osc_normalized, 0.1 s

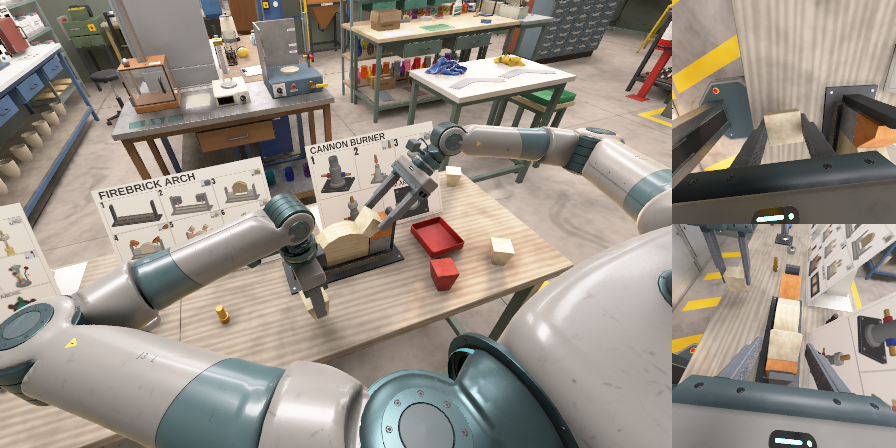R 585 -21 150, 6 69 -72, 100 -8 0, 80. L 440 216 96, 0 -10 -100, 100 2 0, 56. Base. Camera 51 313 693, 68 -28 -68, -41 -91 -4

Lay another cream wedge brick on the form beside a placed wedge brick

[-0.002, -0.073, 0.078, -0.015, 0.006, -0.031, -0.24, 0.054, -0.051, 0.067, -0.075, 0.002, -0.021, 0.29, 0.000, 0.000, 0.000]
